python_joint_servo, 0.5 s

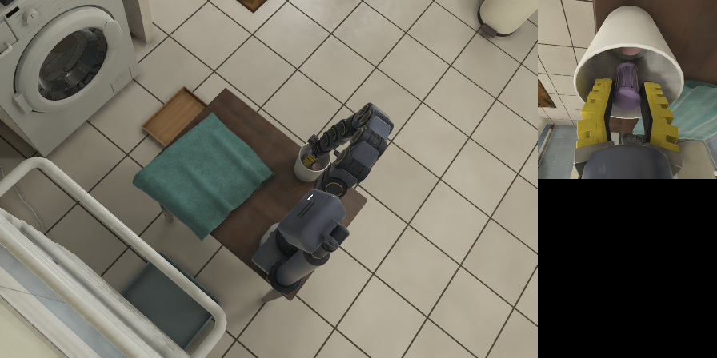R joints 73 9 8 36 -42 2 -39, 119 -260 767, 16 0 -99, 0 100 0, 26. Camera 23 353 2083, 11 -33 -94, -77 -62 13
arm.servo_j([1.269, 0.164, 0.137, 0.629, -0.728, 0.042, -0.681])
arm.gripper.move(0.026)

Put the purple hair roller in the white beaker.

arm.servo_j([1.264, 0.223, 0.054, 0.628, -0.693, -0.036, -0.642])
arm.gripper.move(0.005)
